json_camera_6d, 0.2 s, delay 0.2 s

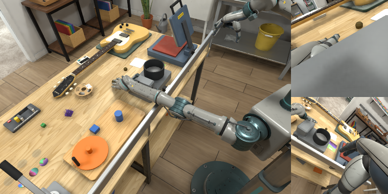R 378 -288 897, 4 66 75, -77 -46 44, 93, tips 15 -10 122, 24 103 119, 6 105 123, -8 32 79, -18 32 71. L -126 -61 1281, 25 41 88, 75 49 -44, 27, tips 56 -104 74, 27 -140 92, 5 -152 93, -17 -142 92, -40 -121 80. Camera 1782, -4 -66 -75
{"right": {"position": [0.378, -0.288, 0.897], "rotation": [-0.631, 0.599, -0.492, -0.775, -0.456, 0.439], "gripper": 0.093, "thumb": [0.015, -0.010, 0.122], "index": [0.024, 0.103, 0.119], "middle": [0.006, 0.105, 0.123], "ring": [-0.008, 0.032, 0.079], "little": [-0.018, 0.032, 0.071]}, "left": {"position": [-0.126, -0.061, 1.281], "rotation": [0.607, -0.773, 0.183, 0.753, 0.487, -0.442], "gripper": 0.027, "thumb": [0.056, -0.104, 0.074], "index": [0.027, -0.140, 0.092], "middle": [0.005, -0.152, 0.093], "ring": [-0.017, -0.142, 0.092], "little": [-0.040, -0.121, 0.080]}}

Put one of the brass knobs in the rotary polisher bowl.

{"right": {"position": [0.378, -0.288, 0.897], "rotation": [-0.631, 0.599, -0.492, -0.775, -0.455, 0.439], "gripper": 0.093, "thumb": [0.015, -0.010, 0.122], "index": [0.024, 0.103, 0.119], "middle": [0.005, 0.105, 0.123], "ring": [-0.009, 0.031, 0.079], "little": [-0.018, 0.033, 0.070]}, "left": {"position": [-0.128, -0.057, 1.279], "rotation": [0.605, -0.774, 0.187, 0.753, 0.479, -0.451], "gripper": 0.025, "thumb": [0.056, -0.104, 0.074], "index": [0.027, -0.139, 0.093], "middle": [0.003, -0.148, 0.099], "ring": [-0.017, -0.143, 0.092], "little": [-0.039, -0.120, 0.080]}}
